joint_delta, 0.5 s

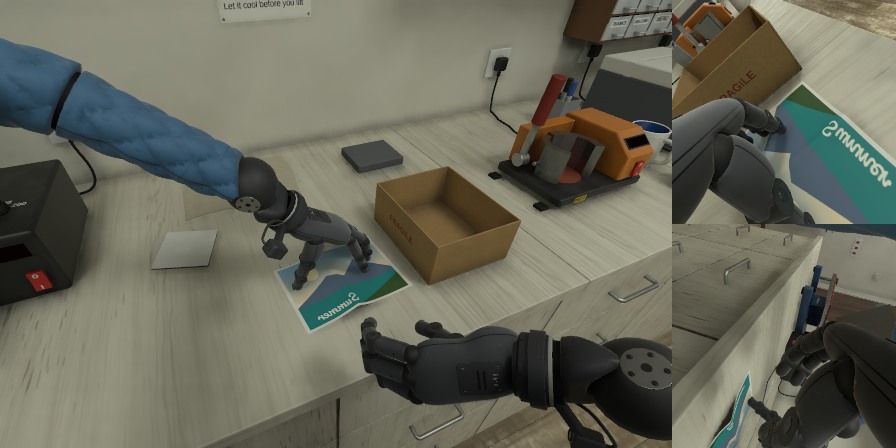R joints 106 35 -119 127 -20 -7 31, 406 48 80, 62 63 -47, -71 70 0, 50, tips 16 13 123, 27 80 124, 6 80 124, -16 81 121. L joints -53 138 35 110 84 -16 24, 533 194 15, 0 0 -100, -71 71 0, 96, tips 20 13 122, 29 -106 123, 6 -121 122, -19 -118 117. Torso joints 304. Camera 157 32 457, 72 29 -63, 37 -93 0

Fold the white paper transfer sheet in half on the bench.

R499500500500500501500501t500500500i500500500m500500500r500500500 L524509499518433478600500t500500500i500500500r500500500
